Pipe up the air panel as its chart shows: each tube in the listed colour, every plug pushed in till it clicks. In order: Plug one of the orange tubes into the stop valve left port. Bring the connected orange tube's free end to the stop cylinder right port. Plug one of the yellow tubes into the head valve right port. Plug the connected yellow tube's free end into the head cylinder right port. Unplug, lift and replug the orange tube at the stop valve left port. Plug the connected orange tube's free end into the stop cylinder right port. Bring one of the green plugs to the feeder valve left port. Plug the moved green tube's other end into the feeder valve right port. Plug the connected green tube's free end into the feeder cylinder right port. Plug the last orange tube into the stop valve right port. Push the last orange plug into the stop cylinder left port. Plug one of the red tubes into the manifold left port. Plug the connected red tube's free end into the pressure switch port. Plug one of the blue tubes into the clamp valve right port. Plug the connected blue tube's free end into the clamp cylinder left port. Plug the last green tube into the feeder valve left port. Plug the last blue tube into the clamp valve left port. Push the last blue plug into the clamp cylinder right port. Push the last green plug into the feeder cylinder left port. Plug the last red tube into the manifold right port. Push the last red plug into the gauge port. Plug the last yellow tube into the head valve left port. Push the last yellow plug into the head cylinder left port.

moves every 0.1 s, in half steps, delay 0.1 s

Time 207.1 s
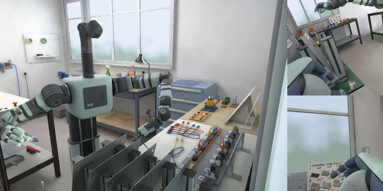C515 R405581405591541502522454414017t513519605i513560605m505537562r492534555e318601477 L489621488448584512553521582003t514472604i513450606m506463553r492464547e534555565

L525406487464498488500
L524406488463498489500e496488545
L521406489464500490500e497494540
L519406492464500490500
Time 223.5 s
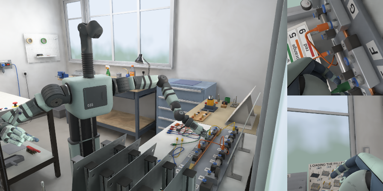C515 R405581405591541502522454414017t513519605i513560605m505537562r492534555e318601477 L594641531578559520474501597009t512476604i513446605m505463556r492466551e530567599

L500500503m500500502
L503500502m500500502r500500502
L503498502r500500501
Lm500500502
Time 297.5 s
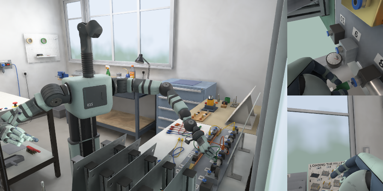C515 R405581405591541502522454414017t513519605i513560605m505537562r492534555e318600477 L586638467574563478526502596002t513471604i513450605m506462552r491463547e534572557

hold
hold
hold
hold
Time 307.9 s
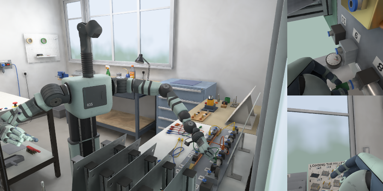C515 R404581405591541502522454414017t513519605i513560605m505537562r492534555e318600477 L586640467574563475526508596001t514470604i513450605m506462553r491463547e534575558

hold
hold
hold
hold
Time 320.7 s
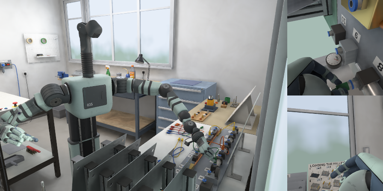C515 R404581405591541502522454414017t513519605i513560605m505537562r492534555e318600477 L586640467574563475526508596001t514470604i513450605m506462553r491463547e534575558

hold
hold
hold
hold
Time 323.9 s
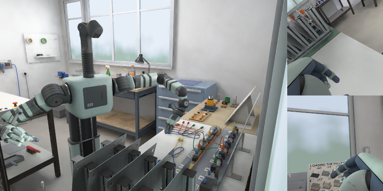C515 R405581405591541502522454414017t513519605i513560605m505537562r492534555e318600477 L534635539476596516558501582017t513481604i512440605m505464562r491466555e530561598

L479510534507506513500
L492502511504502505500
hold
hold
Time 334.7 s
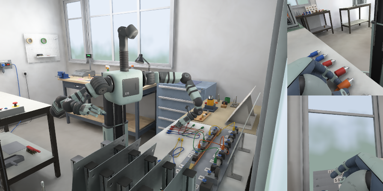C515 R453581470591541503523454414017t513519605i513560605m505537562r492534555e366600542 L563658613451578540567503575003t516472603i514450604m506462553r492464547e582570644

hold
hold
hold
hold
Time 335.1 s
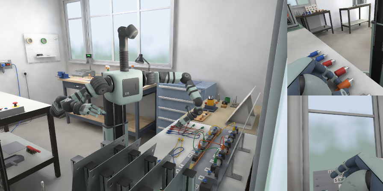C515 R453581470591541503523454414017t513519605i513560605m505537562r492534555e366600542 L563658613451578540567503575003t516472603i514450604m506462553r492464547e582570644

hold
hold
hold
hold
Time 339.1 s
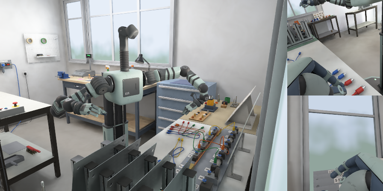C515 R453581470591541503523454414017t513519605i513560605m505537562r492534555e366600542 L573631609450581531563510577000t512465605i514457606m506463558r492466552e580556650

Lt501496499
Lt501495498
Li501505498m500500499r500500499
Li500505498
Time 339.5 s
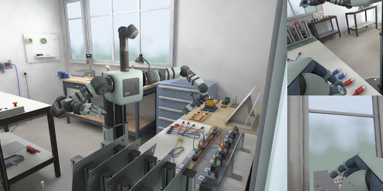C515 R453581470591541503523454414017t513519605i513560605m505537562r492534555e366600542 L573631609450581531563510577000t512465605i515456606m506463560r492466553e580556650

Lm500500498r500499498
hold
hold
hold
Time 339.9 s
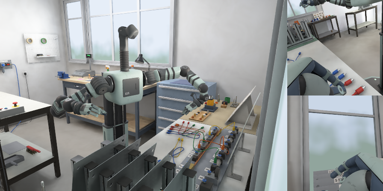C515 R453581470591541503523454414017t513519605i513560605m505537562r492534555e366600542 L573631609450581531563510577000t512465604i514456605m506463558r492465551e580556650

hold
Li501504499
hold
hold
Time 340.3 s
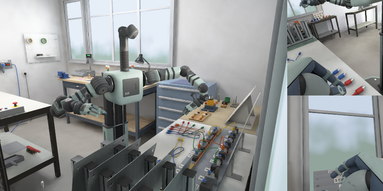C515 R453581470591541503523454414017t513519605i513560605m505537562r492534555e366600542 L573631609450581531563510577000t512465604i514456606m506463558r492465551e580556650

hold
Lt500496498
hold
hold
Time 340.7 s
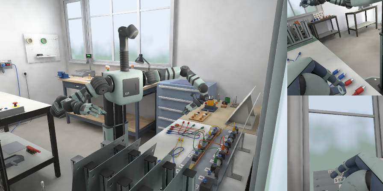C515 R453581470591541503523454414017t513519605i513560605m505537562r492534555e366600542 L573631609450581531563510577000t512465604i515456606m506463558r492465551e580556650

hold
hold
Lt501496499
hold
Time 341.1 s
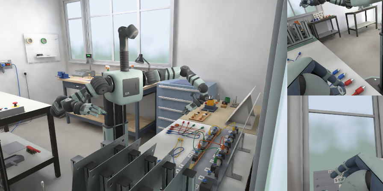C515 R453581470591541503523454414017t513519605i513560605m505537562r492534555e366600542 L573631609450581531563510577000t512465604i515456606m506463558r492465551e580556650

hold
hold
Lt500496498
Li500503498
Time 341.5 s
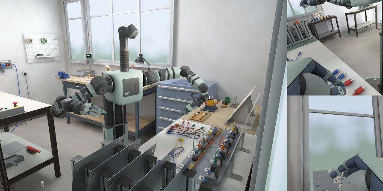C515 R453581470591541503523454414017t513519605i513560605m505537562r492534555e366600542 L573631609450581531563510577000t512465604i515456606m506463558r492465551e580556650

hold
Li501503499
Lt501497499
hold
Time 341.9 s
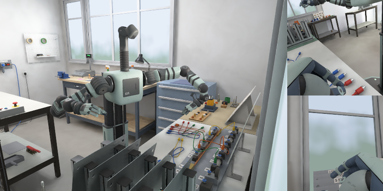C515 R453581470591541503523454414017t513519605i513560605m505537562r492534555e366600542 L573631609450581531563510577000t512465603i515456606m506463558r492465551e580556650

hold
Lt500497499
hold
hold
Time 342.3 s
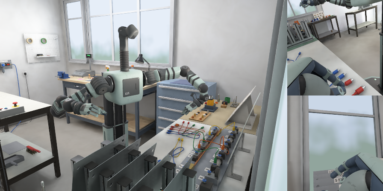C515 R453581470591541503523454414017t513519605i513560605m505537562r492534555e366600542 L573631609450581531563510577000t512465604i516456606m506463558r492465551e580556650

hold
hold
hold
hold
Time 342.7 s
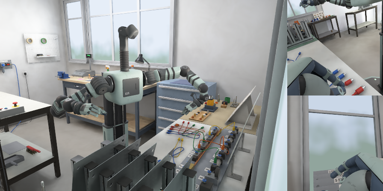C515 R453581470591541503523454414017t513519605i513560605m505537562r492534555e366600542 L573631609450581531563510577000t512465603i516456606m506463558r492465551e580556650

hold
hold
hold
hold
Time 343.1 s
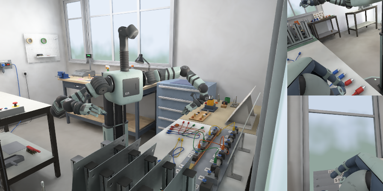C515 R453581470591541503523454414017t513519605i513560605m505537562r492534555e366600542 L573631609450581531563510577000t512465603i516456606m506463558r492465551e580556650

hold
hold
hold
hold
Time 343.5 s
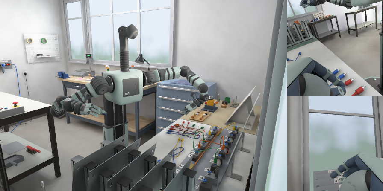C515 R453581470591541503523454414017t513519605i513560605m505537562r492534555e366600542 L573631609450581531563510577000t512465603i516456606m506463558r492465551e580556650

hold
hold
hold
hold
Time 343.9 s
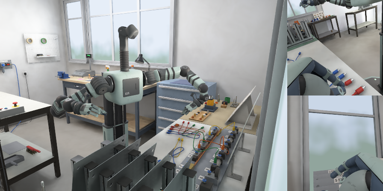C515 R453581470591541503523454414017t513519605i513560605m505537562r492534555e366600542 L573631609450581531563510577000t512465603i516456606m506463558r492465551e580556650

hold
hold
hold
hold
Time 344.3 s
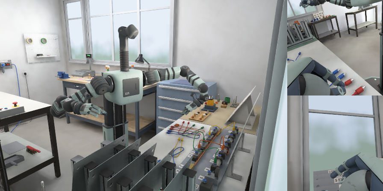C515 R453581470591541503523454414017t513519605i513560605m505537562r492534555e366600542 L573631609450581531563510577000t512465603i516456606m506463558r492465551e580556650

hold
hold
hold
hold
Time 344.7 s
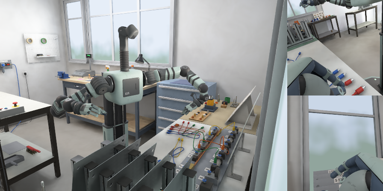C515 R453581470591541503523454414017t513519605i513560605m505537562r492534555e366600542 L573631609450581531563510577000t512465603i516456606m506463558r492465551e580556650

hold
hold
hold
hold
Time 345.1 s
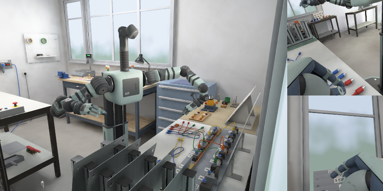C515 R453581470591541503523454414017t513519605i513560605m505537562r492534555e366600542 L573631609450581531563510577000t512465603i516456606m506463558r492465551e580556650

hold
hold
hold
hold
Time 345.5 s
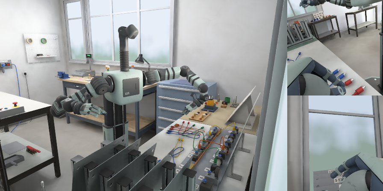C515 R453581470591541503523454414017t513519605i513560605m505537562r492534555e366600542 L573631609450581531563510577000t512465603i516456606m506463558r492465551e580556650

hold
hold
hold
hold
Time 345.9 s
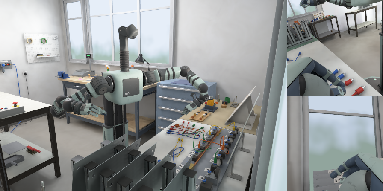C515 R453581470591541503523454414017t513519605i513560605m505537562r492534555e366600542 L573631609450581531563510577000t512465603i516456606m506463558r492465551e580556650

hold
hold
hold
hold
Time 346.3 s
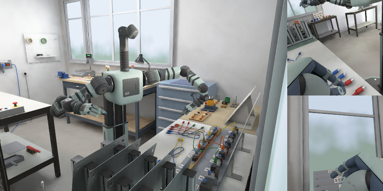C515 R453581470591541503523454414017t513519605i513560605m505537562r492534555e366600542 L573631609450581531563510577000t512465603i516456606m506463558r492465551e580556650

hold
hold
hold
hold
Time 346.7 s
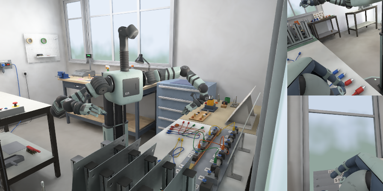C515 R453581470591541503523454414017t513519605i513560605m505537562r492534555e366600542 L573631609450581531563510577000t512465603i516456606m506463558r492465551e580556650

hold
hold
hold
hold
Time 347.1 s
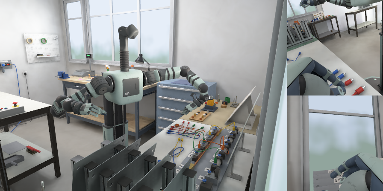C515 R453581470591541503523454414017t513519605i513560605m505537562r492534555e366600542 L573631609450581531563510577000t512465603i516456606m506463558r492465551e580556650

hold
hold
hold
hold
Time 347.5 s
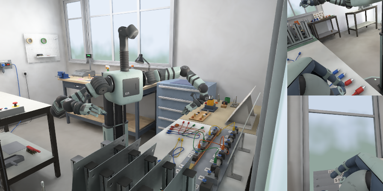C515 R453581470591541503523454414017t513519605i513560605m505537562r492534555e366600542 L573631609450581531563510577000t512465603i516456606m506463558r492465551e580556650

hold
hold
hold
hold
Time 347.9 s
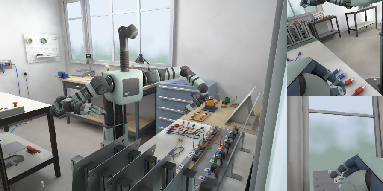C515 R453581470591541503523454414017t513519605i513560605m505537562r492534555e366600542 L573631609450581531563510577000t512465603i516456606m506463558r492465551e580556650

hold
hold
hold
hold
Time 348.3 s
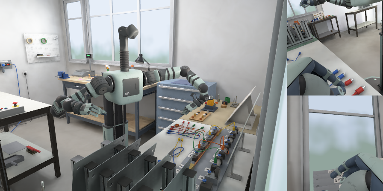C515 R453581470591541503523454414017t513519605i513560605m505537562r492534555e366600542 L573631609450581531563510577000t512465603i516456606m506463558r492465551e580556650

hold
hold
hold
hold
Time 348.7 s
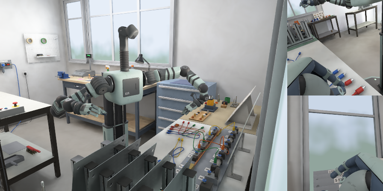C515 R453581470591541503523454414017t513519605i513560605m505537562r492534555e366600542 L573631609450581531563510577000t512465603i516456606m506463558r492465551e580556650

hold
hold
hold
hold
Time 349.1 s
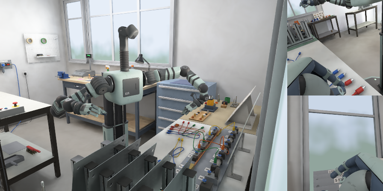C515 R453581470591541503523454414017t513519605i513560605m505537562r492534555e366600542 L573631609450581531563510577000t512465603i516456606m506463558r492465551e580556650

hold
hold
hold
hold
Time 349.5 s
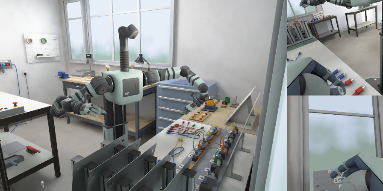C515 R453581470591541503523454414017t513519605i513560605m505537562r492534555e366600542 L573631609450581531563510577000t512465603i516456606m506463558r492465551e580556650

hold
hold
hold
hold
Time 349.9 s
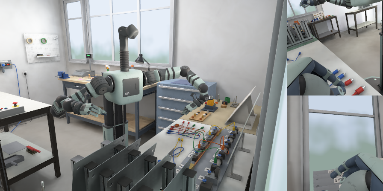C515 R453581470591541503523454414017t513519605i513560605m505537562r492534555e366600542 L573631609450581531563510577000t512465603i516456606m506463558r492465551e580556650

hold
hold
hold
hold
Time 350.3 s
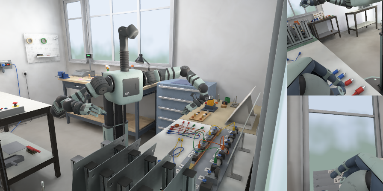C515 R453581470591541503523454414017t513519605i513560605m505537562r492534555e366600542 L573631609450581531563510577000t512465603i516456606m506463558r492465551e580556650

hold
hold
hold
hold
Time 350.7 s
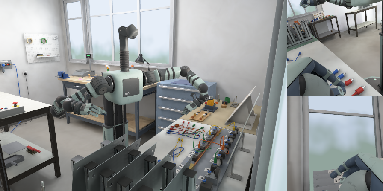C515 R453581470591541503523454414017t513519605i513560605m505537562r492534555e366600542 L573631609450581531563510577000t512465603i516456606m506463558r492465551e580556650

hold
hold
hold
hold
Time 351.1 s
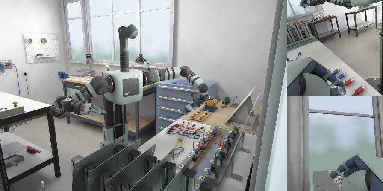C515 R453581470591541503523454414017t513519605i513560605m505537562r492534555e366600542 L573631609450581531563510577000t512465603i516456606m506463558r492465551e580556650

hold
hold
hold
hold
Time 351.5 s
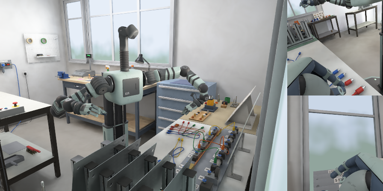C515 R453581470591541503523454414017t513519605i513560605m505537562r492534555e366600542 L573631609450581531563510577000t512465603i516456606m506463558r492465551e580556650

hold
hold
hold
hold
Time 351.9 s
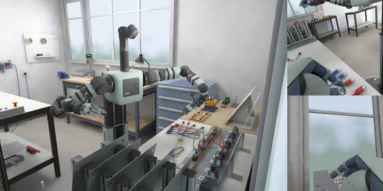C515 R453581470591541503523454414017t513519605i513560605m505537562r492534555e366600542 L573631609450581531563510577000t512465603i516456606m506463558r492465551e580556650

hold
hold
hold
hold
